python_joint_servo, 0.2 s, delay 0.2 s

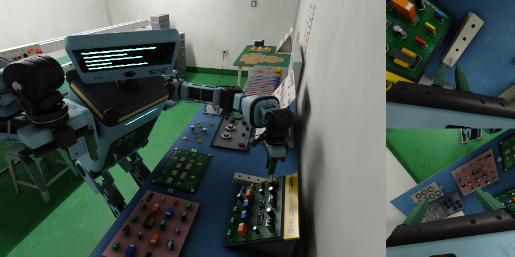R joints 29 123 32 104 130 -105 30, 379 -395 345, 0 0 -100, 0 100 0, 110. L joints 121 17 -78 55 -98 99 -108, 663 158 96, 0 0 -100, -57 82 0, 22. Torso joints 329. Base. Camera 843 -562 682, -51 69 -51, 81 58 -2
right.servo_j([0.507, 2.154, 0.561, 1.811, 2.275, -1.826, 0.523])
right.gripper.move(0.110)
left.servo_j([2.110, 0.291, -1.354, 0.959, -1.711, 1.731, -1.878])
left.gripper.move(0.022)
torso.move(0.329)
base.move(0.000, 0.000, 0.000)

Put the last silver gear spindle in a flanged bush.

left.servo_j([2.099, 0.297, -1.357, 0.964, -1.716, 1.720, -1.879])
